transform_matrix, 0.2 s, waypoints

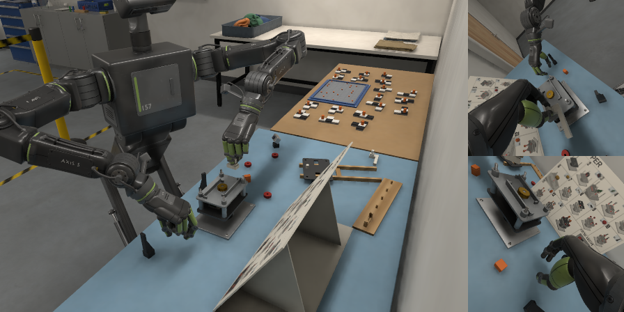R 478 -170 57, 0 0 -100, 66 75 0, 31, tips 15 24 125, 24 70 125, 6 69 125, -10 40 66, -21 39 59. L 421 62 162, 0 1 -100, -32 95 1, 0, tips 15 -38 124, 16 -57 125, 6 -45 63, -10 -43 56, -22 -42 51. Base. Camera 1116 -468 673, -69 52 -50, 61 79 -2
right matrix: -0.748 0.663 -0.002 0.478 0.663 0.748 0.000 -0.170 0.002 -0.001 -1.000 0.057; gripper: 0.031; thumb: 0.015 0.024 0.125; index: 0.024 0.070 0.125; middle: 0.006 0.069 0.125; ring: -0.010 0.040 0.066; little: -0.021 0.039 0.059
left matrix: -0.948 -0.320 -0.001 0.421 -0.320 0.948 0.008 0.062 -0.002 0.008 -1.000 0.162; gripper: 0.000; thumb: 0.015 -0.038 0.124; index: 0.016 -0.057 0.125; middle: 0.006 -0.045 0.063; ring: -0.010 -0.043 0.056; little: -0.022 -0.042 0.051
base: 0.000 0.000 0.000

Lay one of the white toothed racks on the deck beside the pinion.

left matrix: -0.933 -0.361 0.006 0.439 -0.361 0.933 0.006 0.013 -0.007 0.003 -1.000 0.169; thumb: 0.017 -0.051 0.120; index: 0.018 -0.044 0.120; middle: 0.006 -0.045 0.062
